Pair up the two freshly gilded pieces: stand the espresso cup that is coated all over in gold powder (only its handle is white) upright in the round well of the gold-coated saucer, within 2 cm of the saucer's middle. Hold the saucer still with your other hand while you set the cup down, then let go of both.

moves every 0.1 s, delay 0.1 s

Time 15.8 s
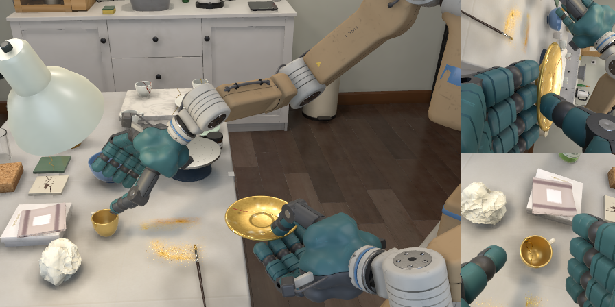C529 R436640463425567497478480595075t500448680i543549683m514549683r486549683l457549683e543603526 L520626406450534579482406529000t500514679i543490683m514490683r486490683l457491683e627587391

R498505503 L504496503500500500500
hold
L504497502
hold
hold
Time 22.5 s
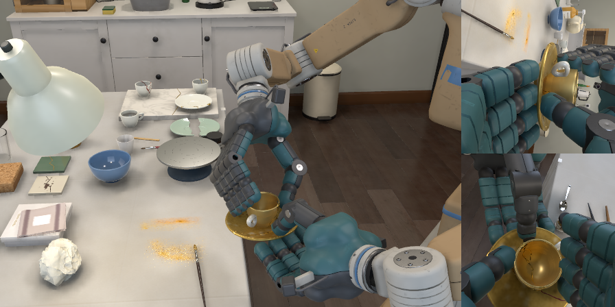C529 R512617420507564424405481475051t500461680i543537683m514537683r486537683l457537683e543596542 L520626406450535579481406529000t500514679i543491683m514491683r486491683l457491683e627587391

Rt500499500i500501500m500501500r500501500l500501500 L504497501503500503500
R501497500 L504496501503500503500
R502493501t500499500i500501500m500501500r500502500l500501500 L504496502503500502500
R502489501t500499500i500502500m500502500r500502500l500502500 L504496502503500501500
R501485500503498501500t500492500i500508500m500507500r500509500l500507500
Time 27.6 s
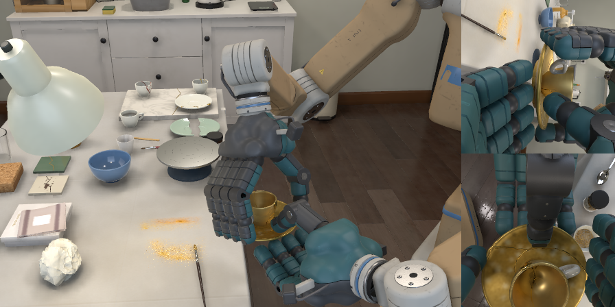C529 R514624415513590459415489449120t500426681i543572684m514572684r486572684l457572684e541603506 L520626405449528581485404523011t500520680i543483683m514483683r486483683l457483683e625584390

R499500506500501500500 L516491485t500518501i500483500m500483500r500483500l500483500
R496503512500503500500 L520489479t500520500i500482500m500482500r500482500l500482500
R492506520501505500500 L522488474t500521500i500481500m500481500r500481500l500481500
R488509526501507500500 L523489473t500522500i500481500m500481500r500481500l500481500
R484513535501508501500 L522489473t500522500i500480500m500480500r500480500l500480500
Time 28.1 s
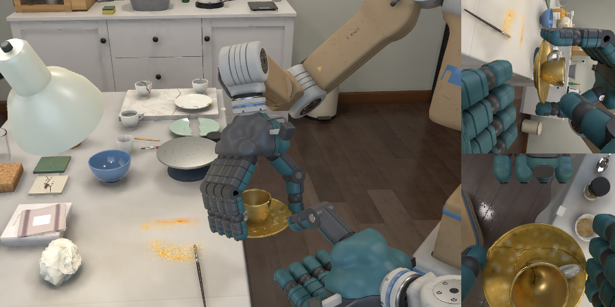C529 R511627421511590459412490453120t500426681i543572684m514572684r486572684l457572684e540603512 L528622394449528581485404524058t500542680i543458683m514458683r486458683l457458683e631587385

R482516541500510501500 L521491476t500522500i500480500m500480500r500480500l500480500
R480517544500511500500 L516492482t500522500i500481500m500481500r500481500l500481500
R479518546501511500500 L513494488t500522500i500481500m500481500r500481500l500481500
R479518546502511501500 L508496495t500520500i500481500m500481500r500481500l500481500
R480518546501512501500 Lt500518500i500481500m500481500r500481500l500481500
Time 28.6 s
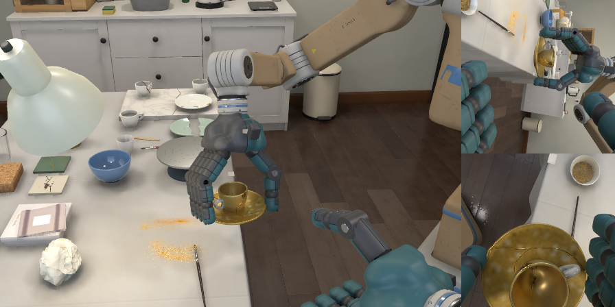C529 R499637444503591458405490471120t500426681i543572684m514572684r486572684l457572683e540596538 L535620382449528581485404524115t500571681i543429684m514429684r486429684l457429684e635586378

R480517546501512501500 L503497502t500520500i500486501m500486501r500486501l500486501
R480517547501512500500 Lt500515501i500486500m500486500r500486500l500486500
R480517547501512500500
R480517547502511501500 Lt500506499
R480516544502511501500 Lt500504499
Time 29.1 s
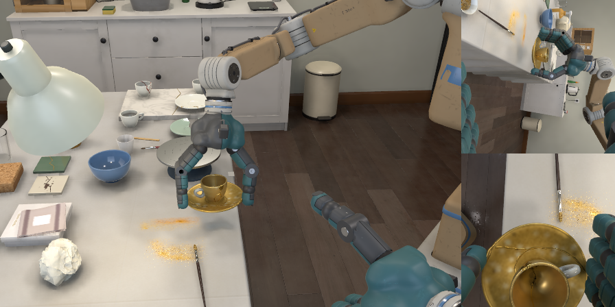C529 R486649471493592461401490494120t500426681i543572684m514572684r486572684l457572683e544581562 L535620383449528581485404523156t500594681i543407684m514407684r486407684l457407684e635585378

R482516540501511501500
R488517531501508501500
R493518520501505501500
R498516509
R501512503
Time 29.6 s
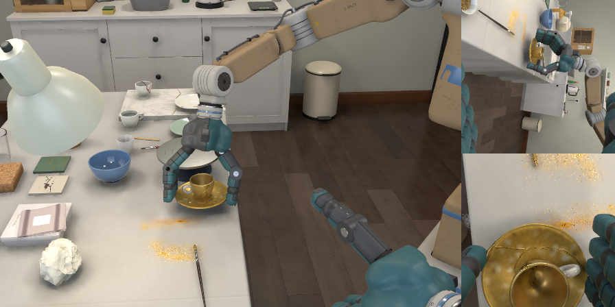C529 R479660486488592463401489507120t500426681i543572684m514572684r486572684l457572683e548581566 L535620383449528581485404523156t500597680i543406684m514406684r486406684l457406684e635585378

R501508500
R501505500
R502501500
R502500500
hold
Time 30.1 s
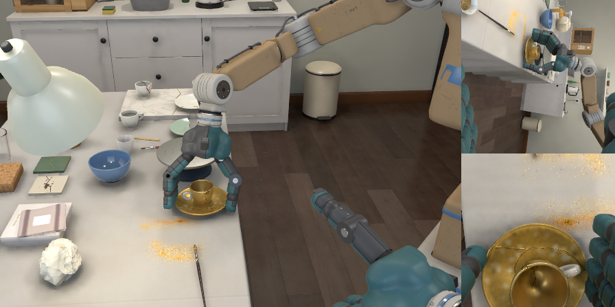C529 R479663486488592463401489506120t500426681i543572683m514572683r486572683l457572683e549583565 L535620382449528581485404523156t500597680i543406684m514406684r486406684l457406684e635585378

hold
Rt500506501i500497501m500497501r500497501l500497501
Rt500499500i500499500m500499500r500499500l500499500
Ri500501500m500501500r500501500l500501500
Rt500498500i500502500m500502500r500502500l500502500
Rt500498500i500503500m500503500r500503500l500503500
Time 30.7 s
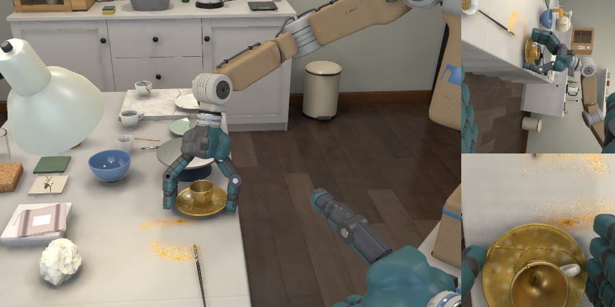C529 R479663486488592463401490506122t500425680i543573683m514573683r486573683l457573683e548584564 L535620382449528581485404523156t500597680i543406684m514406684r486406684l457406684e635585378

Rt500497500i500503500m500503500r500503500l500503500
Rt500497500l500503500
Rt500497500l500502500
Rt500497500l500501500
R502499501
R502495501t500492500i500505500m500505500r500505500l500505500
R502489501t500486499i500510500m500510500r500510500l500510500
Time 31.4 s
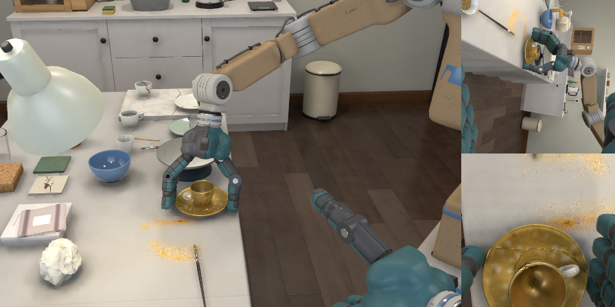C529 R479663485488592463401490507129t500421680i543576684m514576684r486576684l457576684e548584564 L535620382449528581485404523156t500597680i543406684m514406684r486406684l457406684e635585378

R502480501t500483500i500515500m500515500r500515500l500515500
R502470500t500488500i500509501m500509501r500509501l500509501
R507462501i500505501m500505501r500505501l500505501
R516456502t500498500i500504500m500504500r500504500l500504500 L503498501
R525458502500500500500
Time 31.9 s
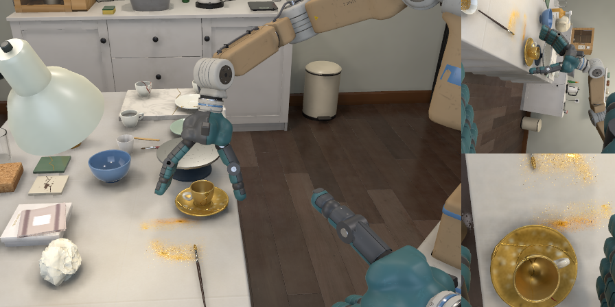C529 R481649486487592463401489507156t500404680i543590684m514590684r486590684l457590684e544565571 L535620383449528581485404523156t500597680i543406684m514406684r486406684l457406684e635585378

R530465503
R529474503
R522481502
R514487502500500499500
hold
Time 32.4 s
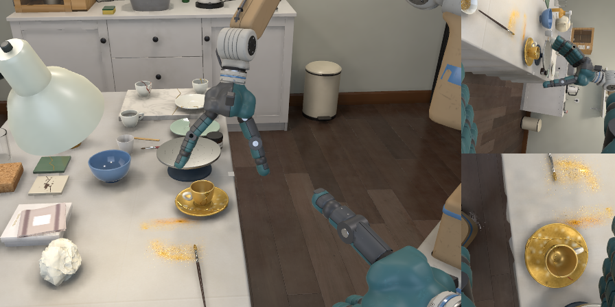C529 R493635486486592463401488507156t500403680i543594684m514594684r486594684l457594684e541535573 L536620382449528581485404523156t500597680i543406684m514406684r486406684l457406684e635585378

hold
hold
hold
hold
hold
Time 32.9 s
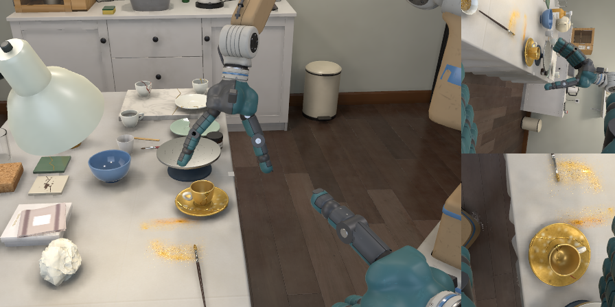C529 R494634486487592463401489507156t500403680i543594684m514594684r486594684l457594684e540529571 L535620382449528581485404523156t500597680i543406684m514406684r486406684l457406684e635585378

R503495503
hold
hold
R503496502
hold
hold
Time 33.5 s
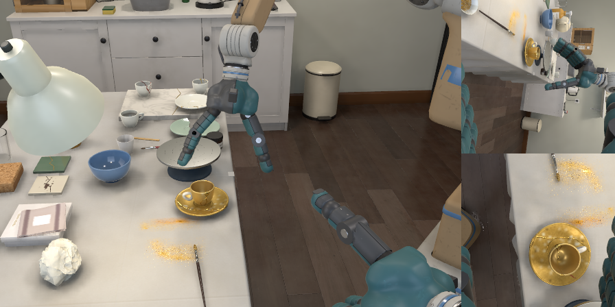C529 R494634486487592463401489507156t500403680i543594684m514594684r486594684l457594684e540527570 L535620382449528581485404523156t500597680i543406684m514406684r486406684l457406684e635585378

hold
hold
hold
hold
hold
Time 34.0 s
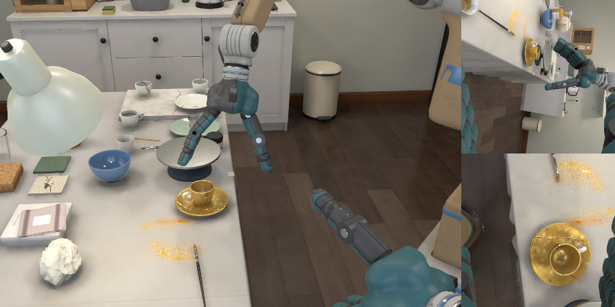C529 R494634486487592463401489507156t500403680i543594684m514594684r486594684l457594684e540527570 L535620382449528581485404523156t500597680i543406684m514406684r486406684l457406684e635585378

done
